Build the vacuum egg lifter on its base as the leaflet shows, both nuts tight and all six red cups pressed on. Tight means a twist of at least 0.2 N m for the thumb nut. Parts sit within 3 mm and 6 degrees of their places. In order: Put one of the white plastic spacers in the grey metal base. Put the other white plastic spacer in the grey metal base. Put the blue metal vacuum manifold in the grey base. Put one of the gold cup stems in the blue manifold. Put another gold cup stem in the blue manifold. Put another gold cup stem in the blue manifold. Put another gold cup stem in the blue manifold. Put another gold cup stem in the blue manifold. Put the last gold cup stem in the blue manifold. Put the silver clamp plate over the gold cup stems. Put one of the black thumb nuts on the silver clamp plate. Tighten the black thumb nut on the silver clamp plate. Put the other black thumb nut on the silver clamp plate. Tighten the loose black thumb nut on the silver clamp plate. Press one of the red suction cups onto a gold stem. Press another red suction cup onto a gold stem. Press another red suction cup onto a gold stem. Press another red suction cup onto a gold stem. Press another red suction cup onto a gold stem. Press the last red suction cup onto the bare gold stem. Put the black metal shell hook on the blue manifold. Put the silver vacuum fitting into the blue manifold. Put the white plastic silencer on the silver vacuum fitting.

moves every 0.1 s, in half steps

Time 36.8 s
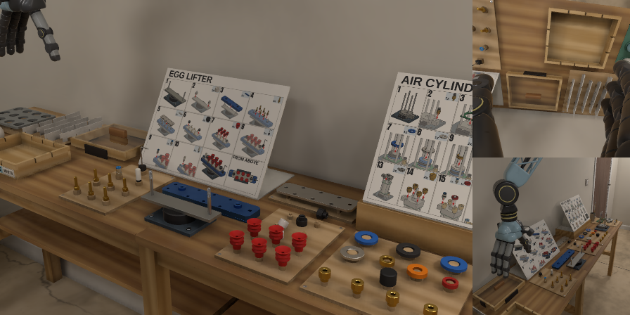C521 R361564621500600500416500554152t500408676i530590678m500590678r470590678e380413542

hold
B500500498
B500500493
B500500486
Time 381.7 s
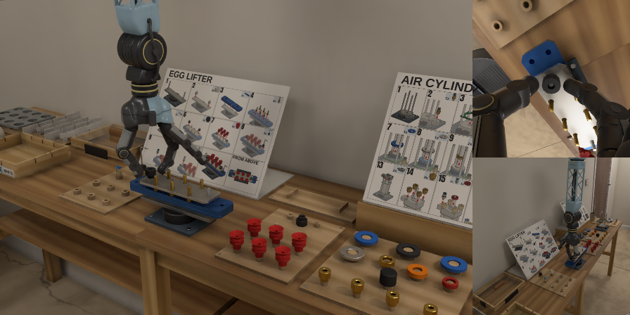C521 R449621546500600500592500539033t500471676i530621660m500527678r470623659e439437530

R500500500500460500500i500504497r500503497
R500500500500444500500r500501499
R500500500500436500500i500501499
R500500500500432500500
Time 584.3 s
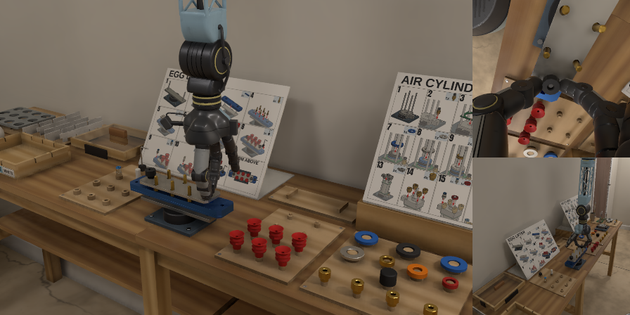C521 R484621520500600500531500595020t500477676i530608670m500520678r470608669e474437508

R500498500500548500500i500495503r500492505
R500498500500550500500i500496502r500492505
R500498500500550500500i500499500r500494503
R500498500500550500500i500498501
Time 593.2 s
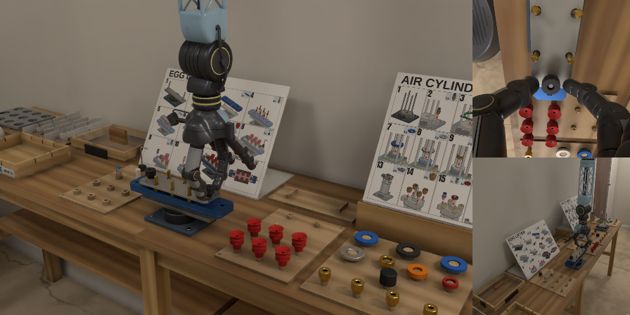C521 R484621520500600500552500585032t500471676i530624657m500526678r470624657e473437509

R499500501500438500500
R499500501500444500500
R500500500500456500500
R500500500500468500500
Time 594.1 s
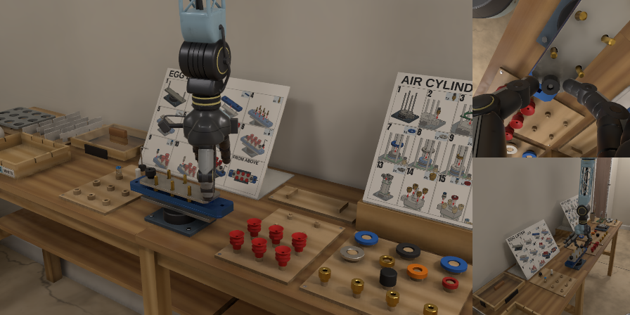C521 R484621520500600500506500600031t500472676i530623658m500526678r470624657e474437508

Rm500495500
Rt500505500m500495500
Rt500500499m500495500
Rt500505498i500501499m500494498r500499501
Rt500509497i500497502m500488495r500493506
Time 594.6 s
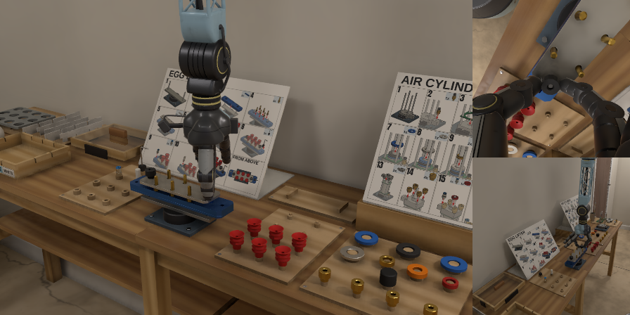C521 R484621520500600500506500600023t500475676i530623659m500521679r470624657e474437508

Rt500513496i500493506m500483493
R500498500500504500500i500491507r500492506
R501498499500512500500t500513496i500493505r500492506
R501498499500524500500i500494504r500492506
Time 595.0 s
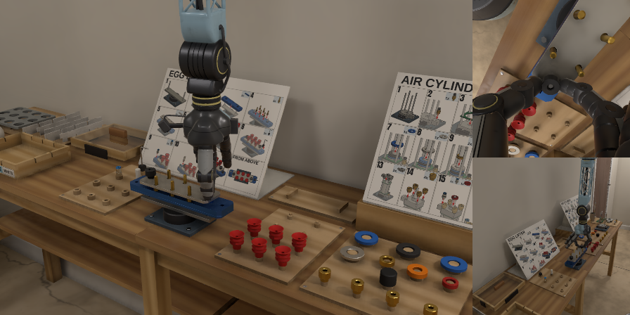C521 R484621520500600500510500600020t500476676i530612667m500520678r470615665e474437508

R500498500500536500500i500494504m500483493r500492505
R500498500500542500500i500493504r500492505
R500498500500548500500r500492505
R499498501500550500500i500495503r500492505
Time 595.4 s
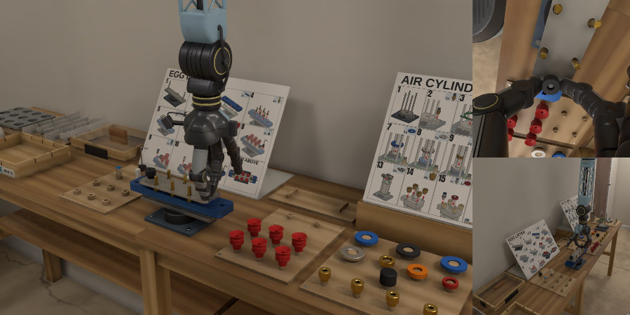C521 R484621520500600500539500592020t500477676i530604672m500520678r470605671e474437509

R497498500500550500500i500495503r500493503
R499498501500548500500
R499498501500548500500r500497501
R500498500500548500500i500499500r500497502
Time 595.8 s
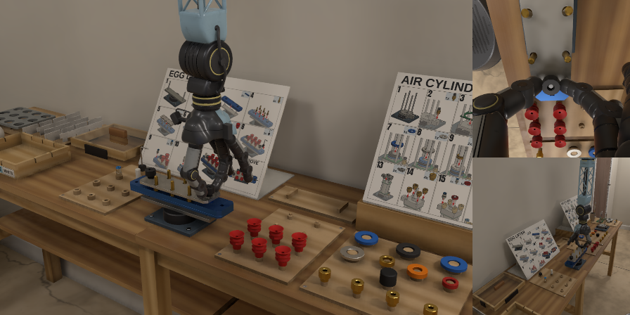C521 R484621520500600500570500572020t500477676i530600675m500520678r470598675e473437509

R500498500500548500500
R499498501500544500500i500499500
R499498501500538500500i500497501r500499500
R500498503500530500500
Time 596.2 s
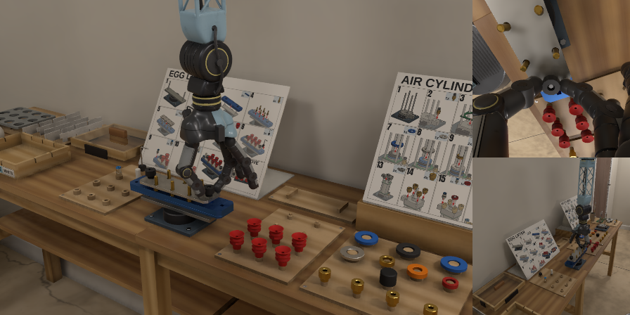C521 R484621520500600499589500545020t500477676i530598675m500520678r470595677e472437510

R501498501500522500500i500497501
R501498501500514500500
hold
R500498503501502501500
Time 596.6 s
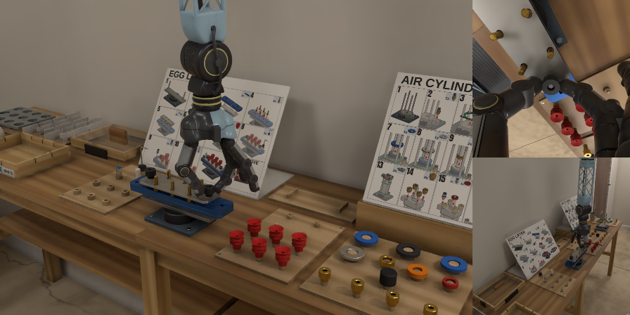C521 R484621520500600499594500535020t500477676i530595676m500520678r470595676e472438510

hold
hold
Rt500506498m500491497
Rt500501500m500500501
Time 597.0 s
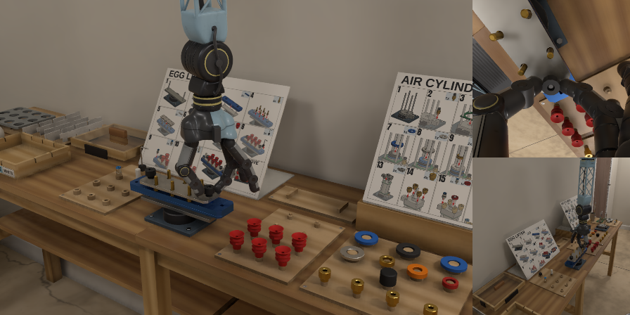C521 R484621520499600500594501534020t500477676i530595676m500520678r470595676e473438509

Rt500499500m500501500
R500498500
Rt500499499m500501499
hold
Rt500495500i500502499m500505500r500502499
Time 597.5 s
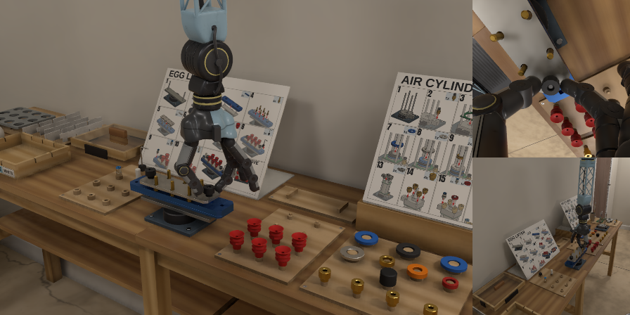C521 R484621521499600500594501534025t500474676i530595676m500523678r470595676e473437509

Ri500515492m500504500r500515492
Rt500497500i500517491r500520489
Rt500499500i500516490r500519488
R500500500500494500500i500515489r500515489
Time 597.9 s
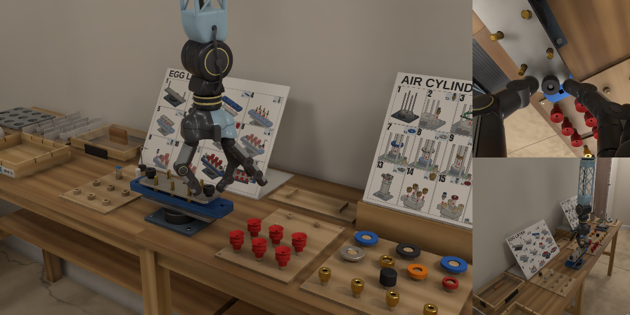C521 R484621520499600500594501535032t500471676i530613666m500526678r470616664e473437509

R500500500500482500500i500512490r500510492
R500500500500466500500i500509493r500506495
R500500500500450500500r500503497
R499500499500440500500
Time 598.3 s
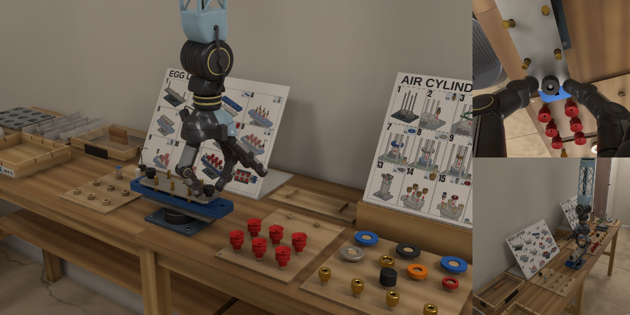C521 R484621521499600500580501561032t500471676i530624657m500526678r470623658e473437509

R499502499500436500500
R500502500500434500500
R501500501500432500500
R500498500500434500500
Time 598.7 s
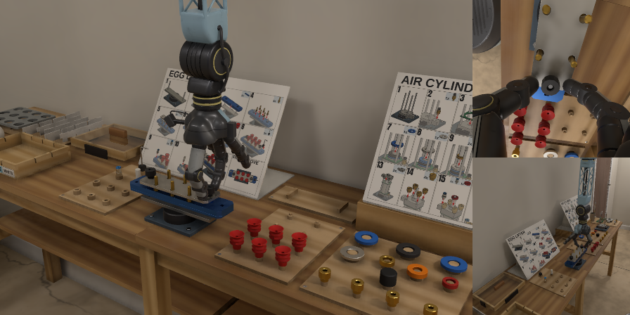C521 R484621521500600500541501591032t500471676i530624657m500526678r470624657e474438508

R500498500500440500500
R500500500500450500500
R500500500500462500500
R499500499500478500500
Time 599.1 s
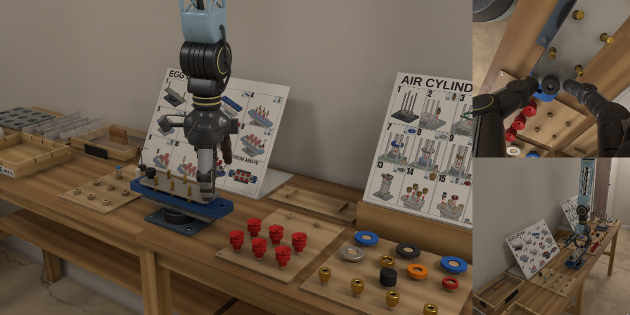C521 R484621520500600499507501600032t500471676i530624657m500526678r470624657e474437508

R500498500500492500500
R500500500
R500500500
hold
Rt500504500m500497500
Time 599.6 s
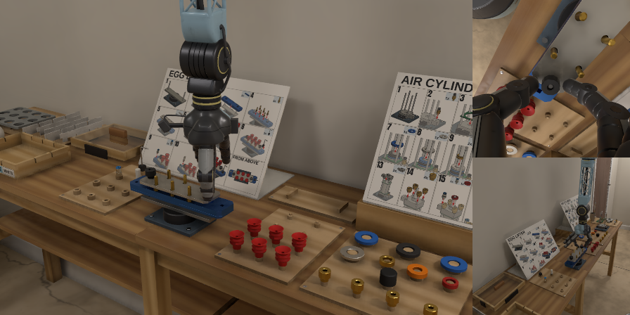C521 R484621520500600499506501600032t500471676i530624657m500526678r470624657e475437508

Rt500505500m500495500
Rt500505500
Rt500505500m500495500
Rt500505500m500495500
Rt500500499m500499500
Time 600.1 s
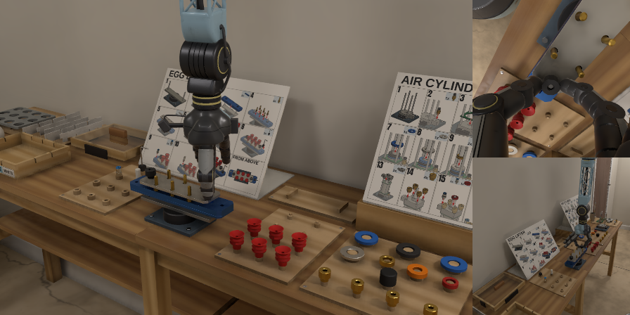C521 R484621520500600499506501600022t500476676i530624657m500521678r470624657e475437508

R500500500500504500500t500504498i500499501m500494497r500499501
R500500500500512500500t500509497i500494505m500487495r500494505
R500500500500524500500t500513496i500493506m500483493r500493506
R500498500500536500500t500512496i500492506r500492506
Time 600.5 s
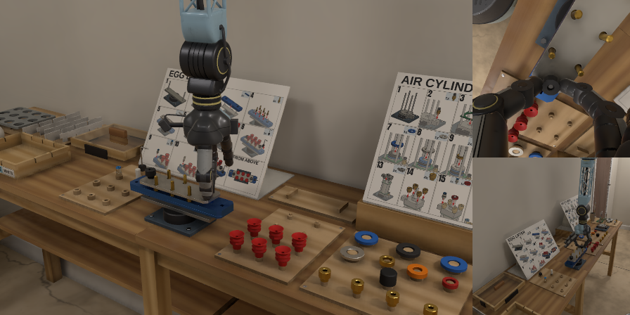C521 R484621520500600499515501599020t500477676i530620661m500520678r470620661e474437508

R500498500500544500500i500492506m500483494r500492506
R500498500500548500500i500492506r500492506
R500498500500550500500i500492505r500492505
R500498500500550500500i500492505r500492505
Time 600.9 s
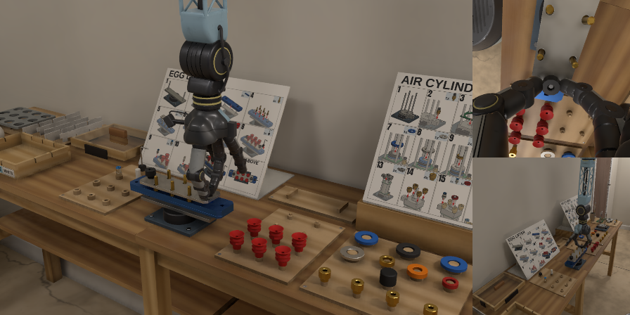C521 R484621520499600499548501588019t500477676i530610668m500520678r470610668e474437508

R500498500500550500500i500492505r500492505
R500498500500550500500i500492505r500492505
R500498500500548500500i500493504r500492504
R500498500499548499500
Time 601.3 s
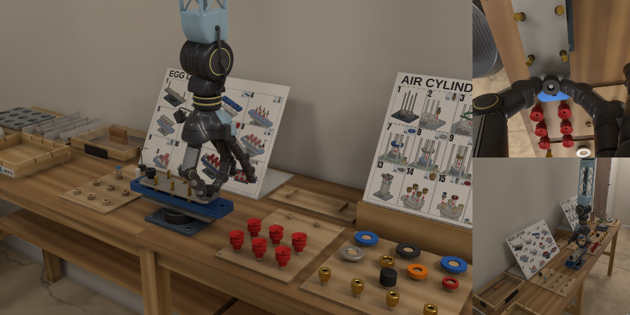C521 R484621520499600500576501565019t500477676i530600674m500520678r470600674e474437509

R500498500499544499500r500495502
R500498500500538500500
R500498500500528500500i500498501
R500498500500516500500
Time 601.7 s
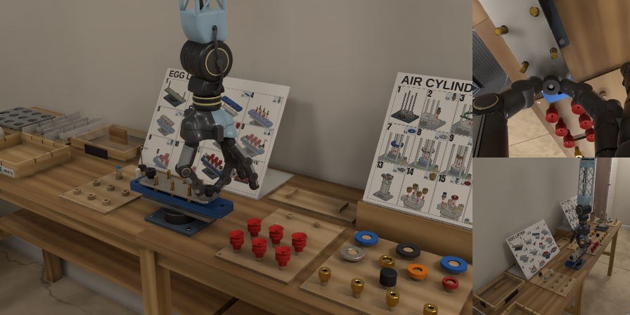C521 R484621520500600499591501542020t500477676i530598675m500520678r470596676e473437510

R500500500500492500500
hold
hold
hold
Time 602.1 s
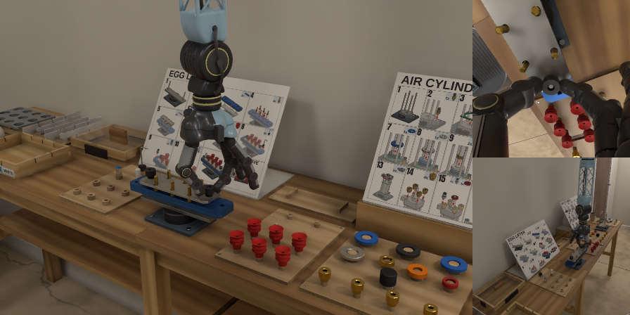C521 R484621520500600500589501545019t500477676i530597676m500520678r470596676e473437509

hold
Rt500506498m500491497
Rt500499500m500499500
Rm500501500
hold
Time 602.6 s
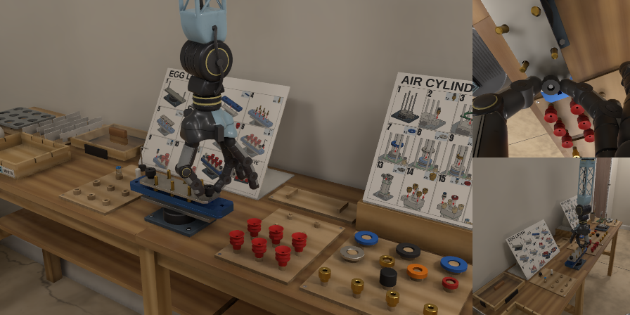C521 R484621520500600499589501545023t500476676i530597676m500521678r470596676e473437509

Rt500499500m500501500
hold
Rt500495500i500502499m500505500r500502499
Rt500495500i500514492m500506500r500515492
Ri500520487m500504500r500517491
Rt500499500i500519487m500501500r500516490
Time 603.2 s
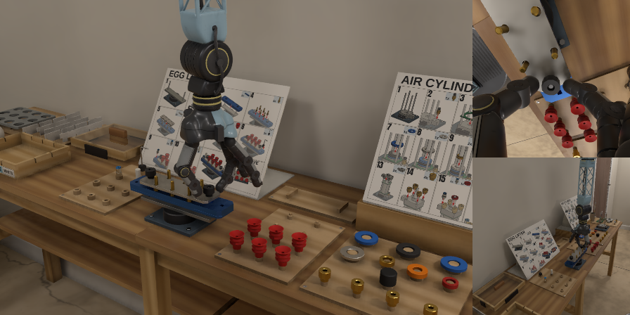C521 R484621520500600499589501545033t500471676i530609669m500527678r470608670e473437510

R500500500500494500500i500514490r500515489
R500500500500484500500i500508493r500512491
R500498500500470500500i500504496
R499498499500456500500i500504497r500503497
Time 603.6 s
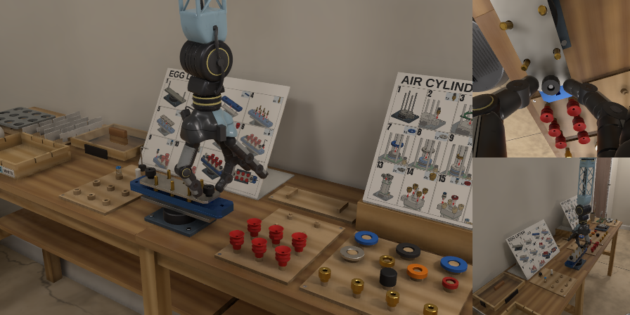C521 R484621520500600499583501556033t500471676i530620661m500527678r470623658e473437509

R499498499500446500500i500505496r500501499
R500500500500442500500
R500500500500440500500r500501499
R500500500500440500500
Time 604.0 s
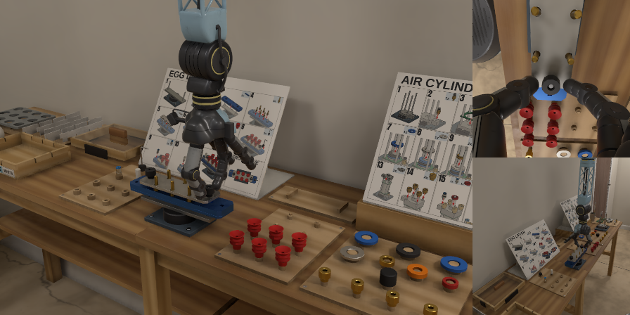C521 R484621520500600499553501585033t500471676i530624657m500527678r470624657e473437509

R500500500500442500500
R500500500500448500500
R500500500500456500500
R500500500500466500500
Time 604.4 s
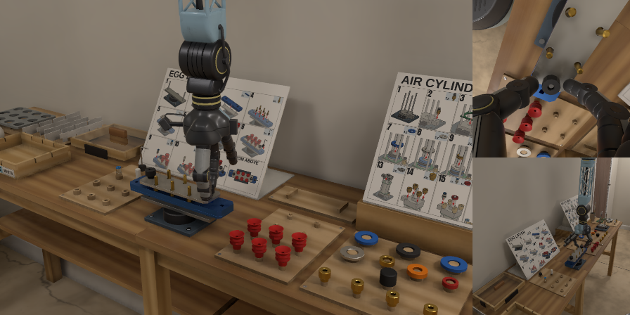C521 R484621520500600499516500599033t500471676i530624657m500527678r470624657e474437508

R500500500500480500500
R500500500500492500500
hold
hold
Rt500504500m500496500
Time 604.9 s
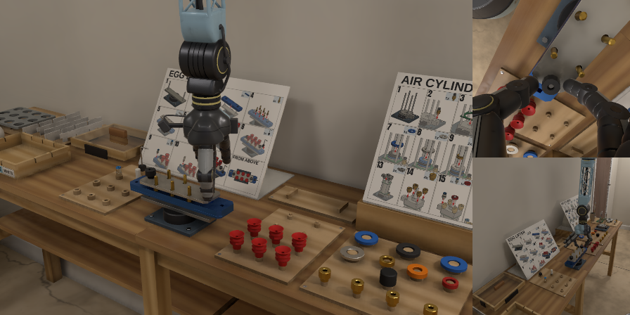C521 R484621520500600500507500600033t500471676i530624657m500527678r470624657e474437508

Rt500505500m500495500
Rt500505500m500495500
Rt500505500m500495500
Rt500505500m500495500
Rt500501500m500499500
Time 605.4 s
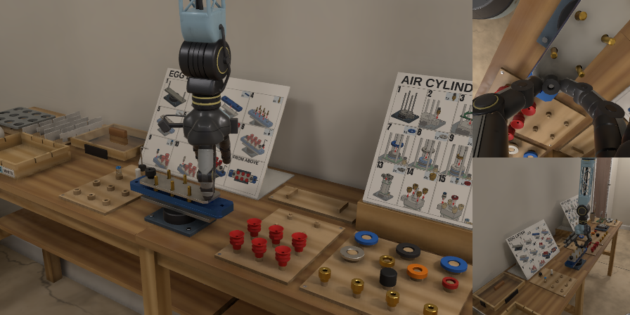C521 R484621520500600499507500600021t500477676i530624657m500521679r470624657e474437508

Rt500511496i500498502m500483493r500497503
Rt500522490i500495504m500466483r500493506
Rt500530485i500492507m500456474r500493506
Ri500492506r500492506
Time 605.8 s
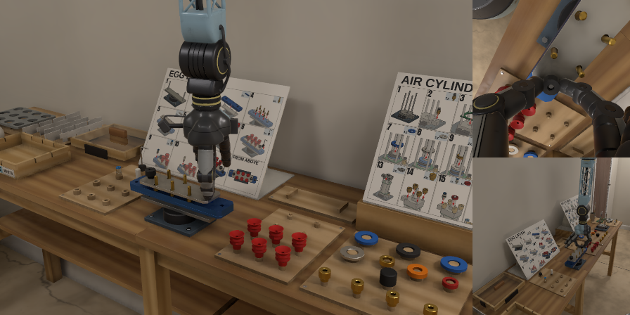C521 R484621520500600500507500600017t500479675i530619662m500519677r470618663e474437508

Rt500530486i500492506m500456475r500492506
Rt500529486i500492506r500492506
Ri500492505r500492505
Ri500492505r500492505
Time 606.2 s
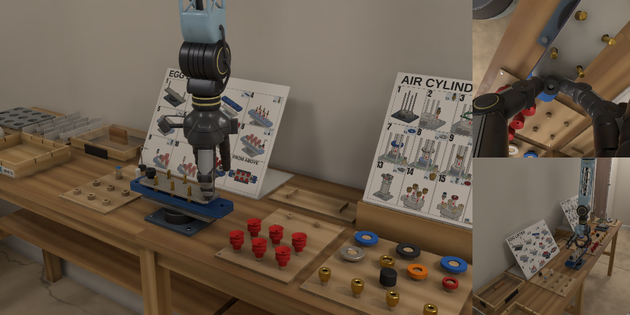C521 R484621520500600500507500600017t500479675i530608670m500519677r470608670e474437508

Rr500492504
R500498500500502500500i500493504r500492504
R500498500500508500500r500493503
R501498499500512500500r500493503
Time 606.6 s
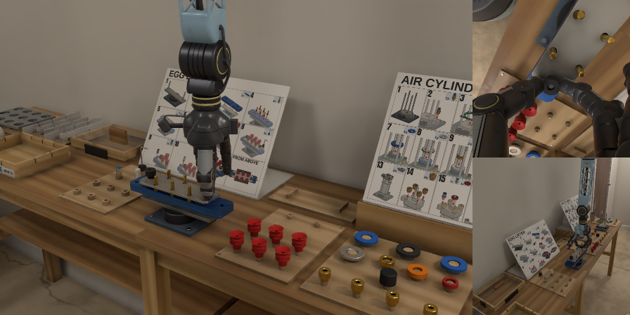C521 R484621520500600500511500599017t500479675i530601674m500519677r470599674e474437508

R501498499500514500500i500497501
R500498500500516500500
R500496500500516500500i500497501
R500496500499512501500i500496501
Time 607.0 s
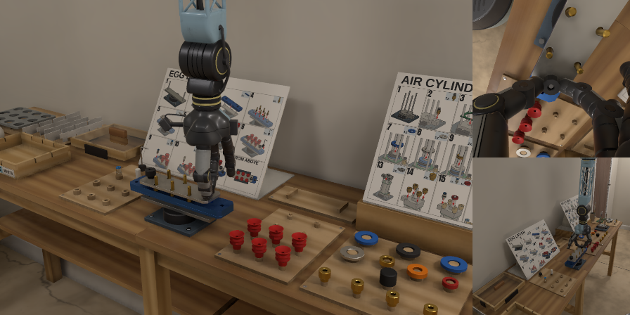C521 R484621520500600500521500598017t500479675i530597675m500519677r470595676e474437508

R500498500499508501500
R500496500499506499500
R500496500499506499500
R500498500500506500500
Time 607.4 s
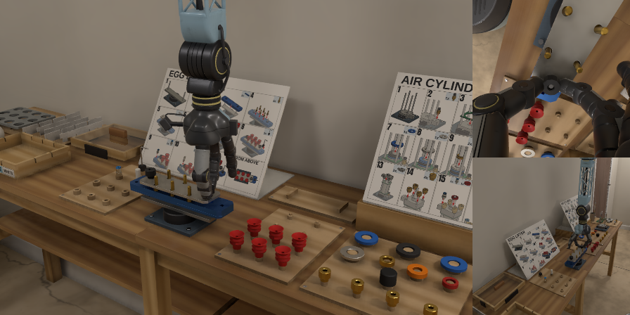C521 R484621520500600499524501597017t500479675i530594676m500519677r470595676e474437509

R500496500500506500500
R500496500500508500500
hold
R500498500500506500500
